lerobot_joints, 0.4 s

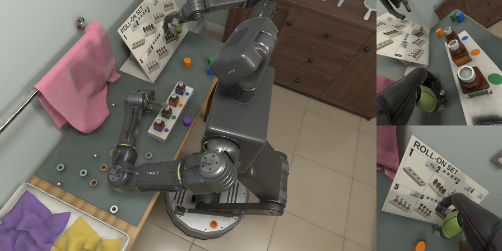R joints 58 105 -54 134 -113 69 -117, 352 -426 982, 0 1 -100, 91 -42 -1, 33, tips 15 23 124, 23 71 125, 6 71 125, -10 41 66, -21 39 60. L joints 61 11 -82 96 64 -58 -4, 370 -132 807, 0 0 -100, -9 100 0, 20, tips 15 -23 124, 15 -71 125, 6 -43 74, -10 -40 66, -21 -39 60. Torso joints 382. Base. Camera 95 491 1836, 7 -49 -87, -97 -25 6
{"right_j1.pos": 57.7, "right_j2.pos": 105.0, "right_j3.pos": -53.6, "right_j4.pos": 133.9, "right_j5.pos": -113.0, "right_j6.pos": 68.9, "right_j7.pos": -117.0, "right_grip.pos": 34, "right_thumb_x.pos": 15.1, "right_thumb_y.pos": 22.9, "right_thumb_z.pos": 124.4, "right_index_x.pos": 23.4, "right_index_y.pos": 70.7, "right_index_z.pos": 125.1, "right_middle_x.pos": 6.3, "right_middle_y.pos": 70.8, "right_middle_z.pos": 125.0, "right_ring_x.pos": -9.7, "right_ring_y.pos": 40.6, "right_ring_z.pos": 65.7, "right_little_x.pos": -21.3, "right_little_y.pos": 39.2, "right_little_z.pos": 59.6, "left_j1.pos": 60.6, "left_j2.pos": 11.3, "left_j3.pos": -81.7, "left_j4.pos": 96.2, "left_j5.pos": 64.0, "left_j6.pos": -57.8, "left_j7.pos": -4.1, "left_grip.pos": 20, "left_thumb_x.pos": 15.1, "left_thumb_y.pos": -22.8, "left_thumb_z.pos": 124.4, "left_index_x.pos": 15.2, "left_index_y.pos": -71.3, "left_index_z.pos": 125.4, "left_middle_x.pos": 6.1, "left_middle_y.pos": -43.3, "left_middle_z.pos": 73.8, "left_ring_x.pos": -10.0, "left_ring_y.pos": -39.8, "left_ring_z.pos": 65.8, "left_little_x.pos": -21.2, "left_little_y.pos": -39.1, "left_little_z.pos": 59.6, "t1.pos": 382.2, "forward.pos": 0.0, "left.pos": 0.0, "turn_left.pos": 0.0}

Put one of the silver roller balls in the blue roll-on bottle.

{"right_j1.pos": 57.7, "right_j2.pos": 105.0, "right_j3.pos": -53.6, "right_j4.pos": 133.9, "right_j5.pos": -113.0, "right_j6.pos": 68.9, "right_j7.pos": -117.0, "right_grip.pos": 34, "right_thumb_x.pos": 15.2, "right_thumb_y.pos": 22.7, "right_thumb_z.pos": 124.4, "right_index_x.pos": 23.6, "right_index_y.pos": 70.4, "right_index_z.pos": 125.0, "right_middle_x.pos": 6.3, "right_middle_y.pos": 71.1, "right_middle_z.pos": 125.8, "right_ring_x.pos": -9.7, "right_ring_y.pos": 40.6, "right_ring_z.pos": 65.5, "right_little_x.pos": -21.1, "right_little_y.pos": 38.6, "right_little_z.pos": 59.3, "left_j1.pos": 60.6, "left_j2.pos": 11.3, "left_j3.pos": -81.7, "left_j4.pos": 96.3, "left_j5.pos": 64.0, "left_j6.pos": -57.8, "left_j7.pos": -4.1, "left_grip.pos": 9, "left_thumb_x.pos": 15.2, "left_thumb_y.pos": -30.5, "left_thumb_z.pos": 124.4, "left_index_x.pos": 15.3, "left_index_y.pos": -62.1, "left_index_z.pos": 124.9, "left_middle_x.pos": 5.8, "left_middle_y.pos": -43.2, "left_middle_z.pos": 73.3, "left_ring_x.pos": -10.1, "left_ring_y.pos": -39.8, "left_ring_z.pos": 65.7, "left_little_x.pos": -21.0, "left_little_y.pos": -39.0, "left_little_z.pos": 59.7, "t1.pos": 382.2, "forward.pos": 0.1, "left.pos": 0.0, "turn_left.pos": 0.0}
